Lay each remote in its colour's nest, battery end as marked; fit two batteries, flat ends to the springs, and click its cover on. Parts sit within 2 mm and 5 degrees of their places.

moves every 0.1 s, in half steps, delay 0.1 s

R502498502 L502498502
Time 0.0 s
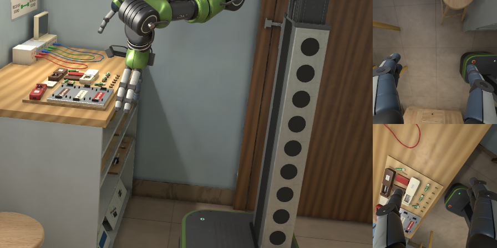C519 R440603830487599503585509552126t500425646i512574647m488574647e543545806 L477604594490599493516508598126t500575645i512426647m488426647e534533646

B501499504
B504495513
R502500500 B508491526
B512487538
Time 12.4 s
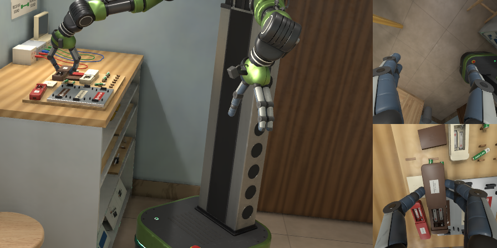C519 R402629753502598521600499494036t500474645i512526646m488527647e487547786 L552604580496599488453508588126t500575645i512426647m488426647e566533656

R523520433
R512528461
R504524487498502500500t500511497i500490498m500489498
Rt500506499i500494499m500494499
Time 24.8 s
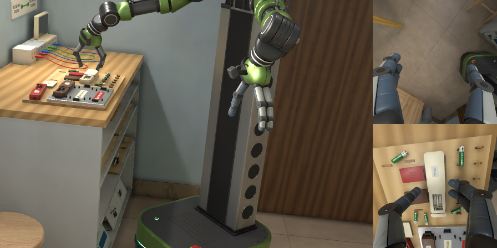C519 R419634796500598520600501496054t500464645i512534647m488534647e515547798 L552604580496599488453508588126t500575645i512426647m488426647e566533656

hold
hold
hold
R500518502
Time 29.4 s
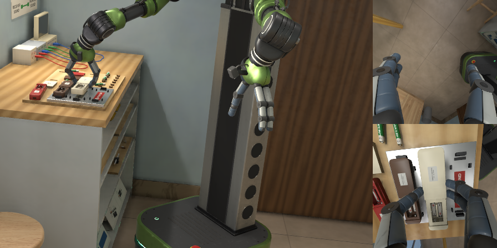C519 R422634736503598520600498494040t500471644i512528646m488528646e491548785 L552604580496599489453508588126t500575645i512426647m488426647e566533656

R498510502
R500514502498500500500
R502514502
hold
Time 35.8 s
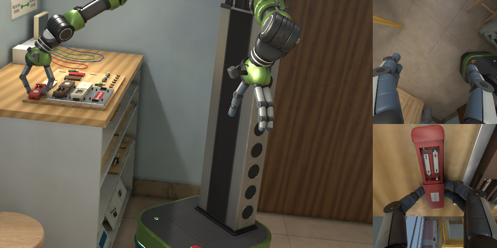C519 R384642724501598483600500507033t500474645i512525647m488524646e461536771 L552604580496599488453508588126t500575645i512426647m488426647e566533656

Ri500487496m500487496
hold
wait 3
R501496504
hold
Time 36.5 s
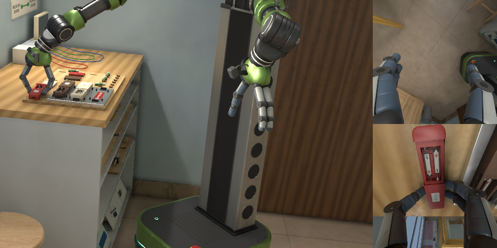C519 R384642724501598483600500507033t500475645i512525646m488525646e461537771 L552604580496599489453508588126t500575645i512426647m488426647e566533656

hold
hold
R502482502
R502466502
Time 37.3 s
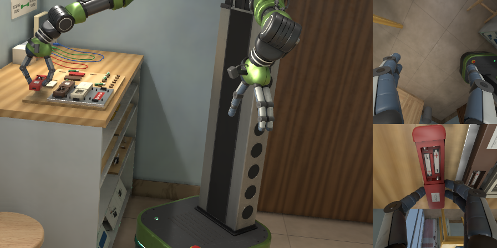C519 R384630724501598483600500507033t500475645i512525646m488525646e469541776 L552604580496599489453508588126t500575645i512426647m488426647e566533656

R502470502
R500486502
hold
hold
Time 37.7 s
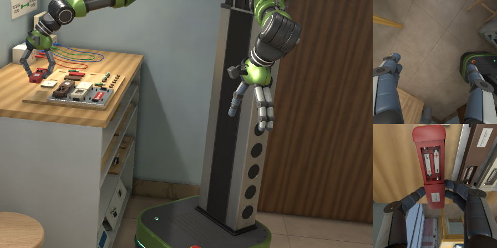C519 R384627724501598483600500507033t500475645i512525646m488525646e470542777 L552604580496599489453508588126t500575645i512426647m488426647e566533656

hold
B499499500
B494493500
B484482499
B475472499
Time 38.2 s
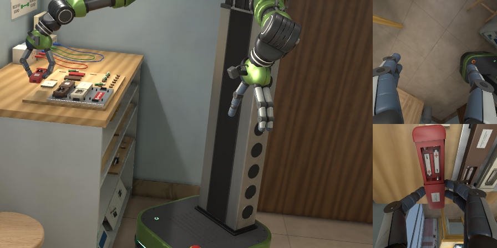C519 R384628727501599483600500507033t500475645i512525646m488525646e471542782 L552605582496599489453508588126t500575645i512426647m488426647e566533661

B472469499
B476473499
B486484499
hold
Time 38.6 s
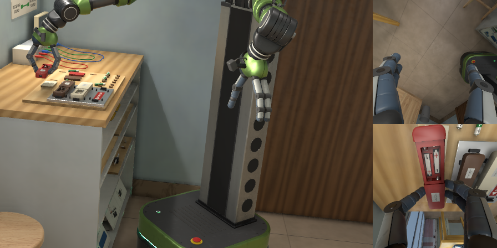C519 R386627746501598482600500506033t500475645i512525646m488525646e472542797 L553602601496599488453509588126t500575645i512426647m488426647e567533676

hold
hold
hold
hold
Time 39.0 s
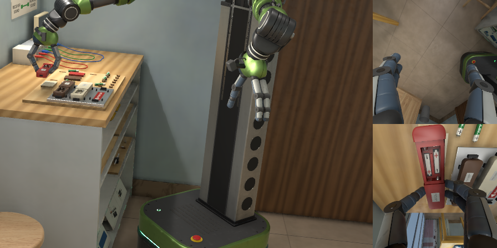C519 R385628742501599483600500506033t500475645i512525646m488525646e471542796 L553605597496599489453508588126t500575645i512426647m488426647e567533674

hold
hold
hold
hold
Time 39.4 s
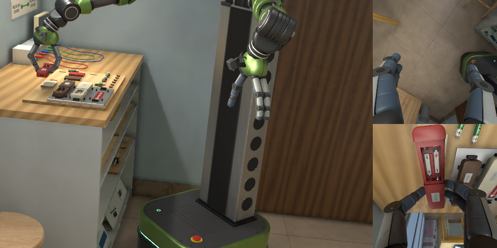C519 R386627745501598482600500506033t500475645i512525646m488525646e472542797 L553603600496599488453509588126t500575645i512426647m488426647e567533675

hold
hold
hold
R513494504500518500500
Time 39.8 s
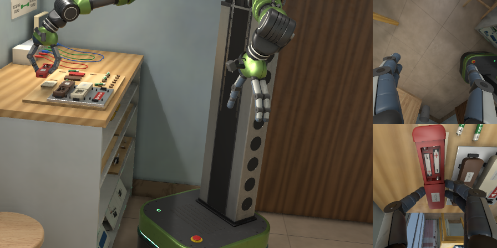C519 R385628743501599483600500506033t500475645i512525646m488525646e472542796 L553604598496599489453508588126t500575645i512426647m488426647e567533675

R524492504500538500500
R535492500500558500500
R539492496500568500500
R541494495500574500500
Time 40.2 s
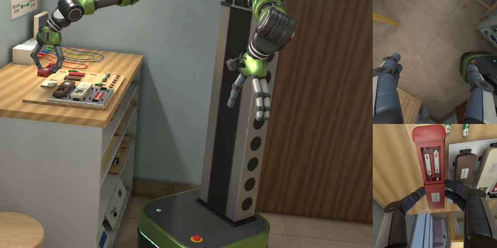C519 R390626743496599483597500477033t500475645i512525646m488525646e476543796 L553603599496599488453508588126t500575645i512426647m488426647e567533675

R543496495500576500500
R543498495500576500500
R543498497500576498500
R543498497500576498500
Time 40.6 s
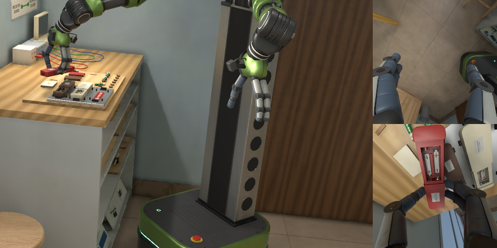C519 R398626742489598486577500436033t500475645i512525646m488525646e479543793 L553604598496599489453508588126t500575645i512426647m488426647e567533675

R543498497500578498500
R543498495500578498500
R543500495500576498500
R543500495498576498500
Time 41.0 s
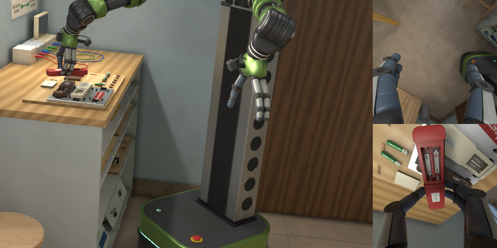C519 R405626741484598493539499408033t500475645i512525646m488525646e477541788 L553604598496599489453508588126t500575645i512426647m488426647e567533675

R545500497498576498500
R543500497498576498500
R543500497500576498500
R543500495500576498500t500514496i500486495
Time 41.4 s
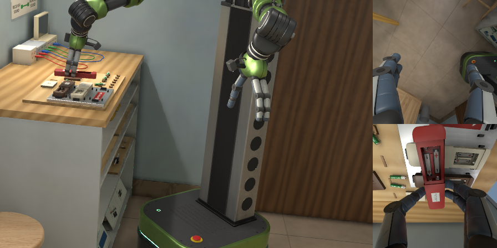C519 R412626741483598499499498400033t500475645i512525646m488525646e475539784 L553604598496599488453508588126t500575645i512426647m488426647e567533675

R543502497500576498500
R543502497498576498500
R543502497498576500500
R543502497498576500500
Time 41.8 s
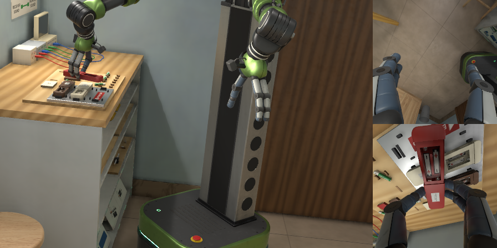C519 R420627740484599507454498411033t500475645i512524646m488524646e473537781 L553604598496599489453508588126t500575645i512426647m488426647e567533675

R543502497498576500500
R543504497498576498500
R541504497498576498500
R541506499498576498500
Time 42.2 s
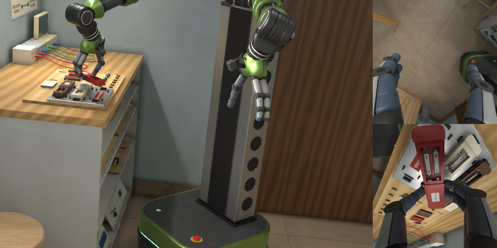C519 R429628738489599513416498446033t500475645i512524646m488524646e472537781 L553604598496599489453508588126t500575645i512426647m488426647e567533675

R541508499498576500500
R541510499500574500500
R539514498500570500500
R529522499498552500500
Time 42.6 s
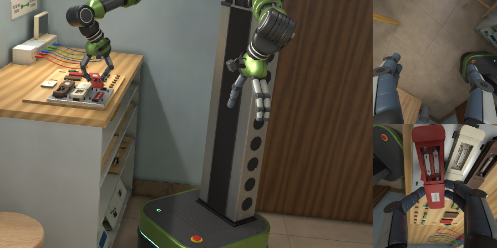C519 R435629738495599516401498484033t500475645i512524646m488524646e474539785 L553604598496599489453508588126t500575645i512426647m488426647e567533675

R518530501498532500500
R510524504498516500500
hold
hold
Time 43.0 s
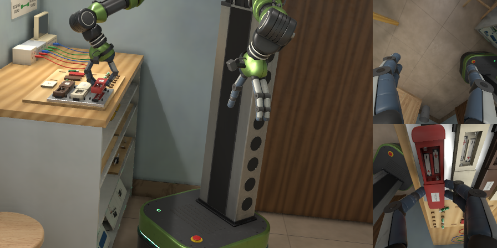C519 R438634738498599517400498504033t500475645i512524646m488524646e475540786 L553604598496599489453508588126t500575645i512426647m488426647e567533675

hold
hold
R500504498500500498500
R501510494503500496500
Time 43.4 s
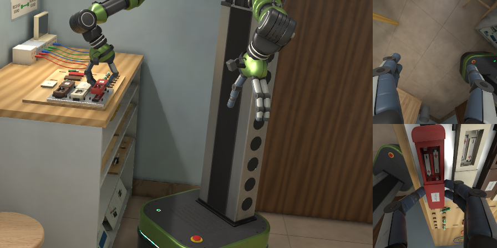C519 R438635737499599517400498504033t500475645i512524646m488524646e474540785 L553604599496599488453508588126t500575645i512426647m488426647e567533675

R501514494
R500514498
hold
hold
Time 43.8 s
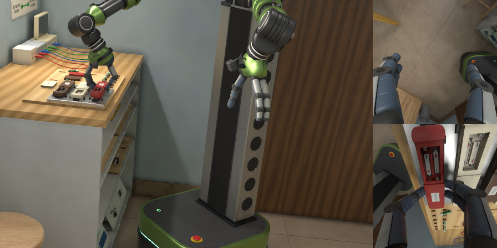C519 R438637736500598518400499504033t500475645i512524646m488524646e471537782 L553604598496599489453508588126t500575645i512426647m488426647e567533675

hold
R501502504
R502506502
R500508502
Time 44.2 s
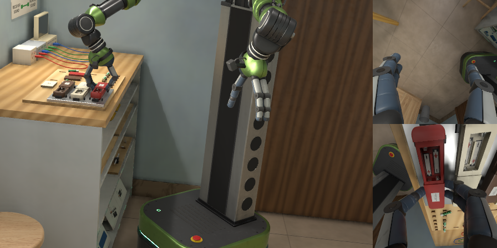C519 R438637737500598518400499504033t500475645i512524646m488524646e471537782 L553604599496599489453508588126t500575645i512426647m488426647e567533675

R500508502
hold
hold
hold
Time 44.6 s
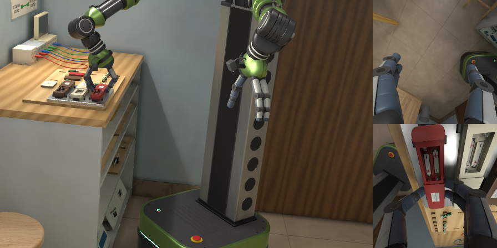C519 R438639737500598518400499504033t500475645i512524646m488524646e470536781 L553604598496599489453508588126t500575645i512426647m488426647e567533675

R502500502
R502502502t500511497i500490497m500490497
R502502502t500504499i500497499m500497499
Rt500499500i500501500m500501500
Rt500498500i500502500m500502500
Ri500502500m500502500
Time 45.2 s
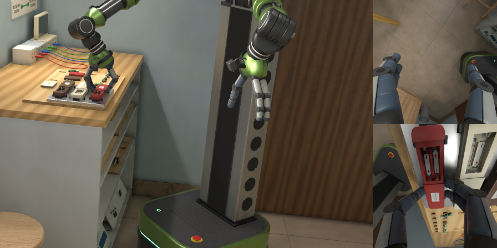C519 R438639736500598517400499504037t500472645i512525646m488527646e470536780 L553604598496599489453508588126t500575645i512426647m488426647e567533675

Ri500502500
hold
Ri500503500
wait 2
R499480504498498500500i500504501
R499462508498492500500
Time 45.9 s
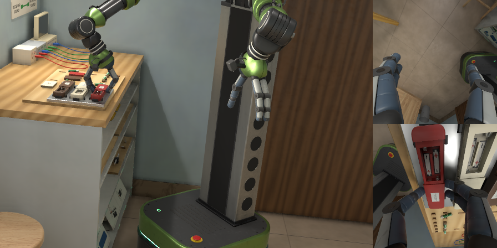C519 R438638736500599517400499504038t500472645i512527646m488527646e471537781 L553604598496599489453508588126t500575645i512426647m488426647e567533675

R498458522492474501500
R498466534486454502500i500499500m500501500
R499478546483438503500t500499500i500499500
R496486548483430505500t500503500i500496500m500496500
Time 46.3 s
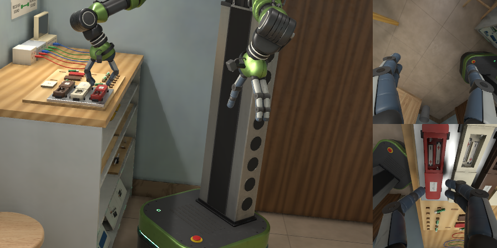C519 R438632742495600508403497476039t500472645i512528646m488528646e478542790 L553604598496599489453508588126t500575645i512426647m488426647e567533675

R496492550487428508500t500511500i500488500m500489500
R494494550490428509500m500489500
R494496550494426509500t500501500i500499500m500499500
R494496550499426508500t500506498i500495498m500495498
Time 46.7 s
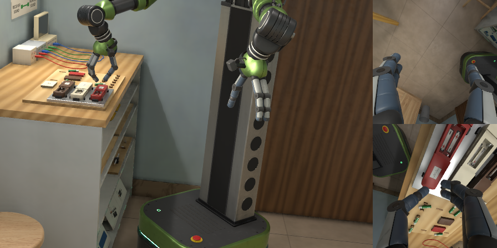C519 R436631749489599498420490441021t500481645i512519647m488519646e485546798 L553604598496599489453508588126t500575645i512426647m488426647e567533675

R496498550501426506500t500501500i500499500m500499500
R494498550505426507500t500507498i500494499m500494499
R494500550507426505500t500510497i500491498m500492498
R494500550510426502500t500514494i500489496m500489496
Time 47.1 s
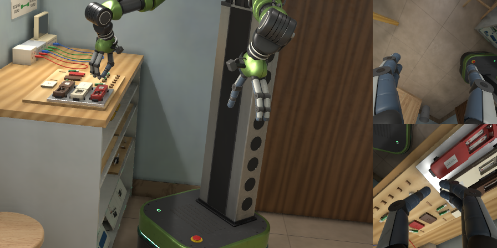C519 R435631758488599494460490409007t500489642i512512645m488513645e492547804 L553604598496599489453508588126t500575645i512426647m488426647e567533675

R494502548512428500500t500497502i500501501m500501501
R492502547512428498500t500499502i500499501m500499501
R494504548511428494500t500491505i500506503m500506503
R492506547511428492500
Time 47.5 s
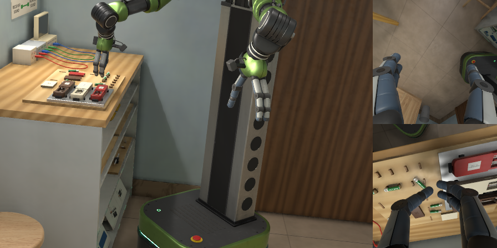C519 R434631765491600496497496400007t500488644i512512646m488512645e496548808 L553604598496599489453508588126t500575645i512426647m488426647e567533675

R494510548510430489500
R493514543508436489500
R497522532506452491500
R497530520503470494500
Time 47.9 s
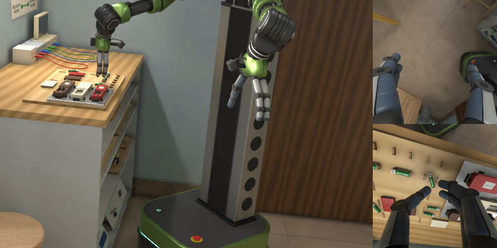C519 R433634772499600499535500407014t500484646i512515646m488515646e499548812 L553604599496599489453508588126t500575645i512426647m488426647e567533675

R500524510
hold
hold
hold
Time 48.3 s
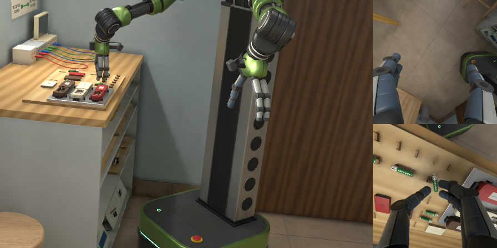C519 R432637773500600500541500409014t500484646i512515647m488515646e499548812 L553604598496599489453508588126t500575645i512426647m488426647e567533675

R498514502t500505500i500496500m500496500
R496526499t500506500i500495500
R496530499t500506500i500495500m500495500
R498522500500500502500t500506500i500495500m500495500
R500512502t500506500i500495500m500495500
